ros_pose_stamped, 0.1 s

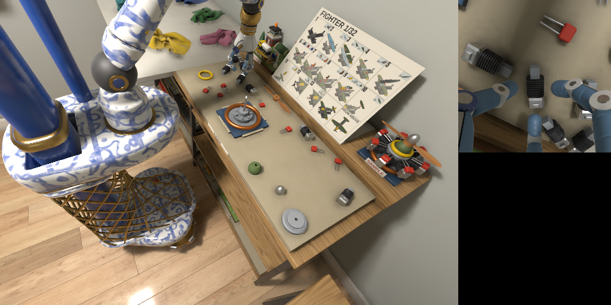R 544 97 932, -1 -1 -100, -7 100 -1, 44, tips 0 -30 147, 26 15 147, -26 15 146. Base. Camera 52 -597 1451, 35 49 -80, 88 -47 10
pose: {position: {x: 0.5444, y: 0.0974, z: 0.9318}, orientation: {x: 0.033, y: -0.999, z: 0.005, w: 0.003}}
gripper: {position: 0.0439}
thumb: {thumb_x: 0.0000, thumb_y: -0.0299, thumb_z: 0.1471}
index: {index_x: 0.0259, index_y: 0.0149, index_z: 0.1467}
middle: {middle_x: -0.0259, middle_y: 0.0150, middle_z: 0.1464}
base: {forward: 0.0000, left: 0.0000, turn_left: 0.000}

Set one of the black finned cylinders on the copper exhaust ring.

pose: {position: {x: 0.5579, y: 0.1061, z: 0.9276}, orientation: {x: 0.041, y: -0.999, z: 0.002, w: -0.002}}
gripper: {position: 0.0448}
index: {index_x: 0.0263, index_y: 0.0150, index_z: 0.1468}
middle: {middle_x: -0.0263, middle_y: 0.0151, middle_z: 0.1465}
base: {forward: 0.0001, left: 0.0002, turn_left: 0.000}
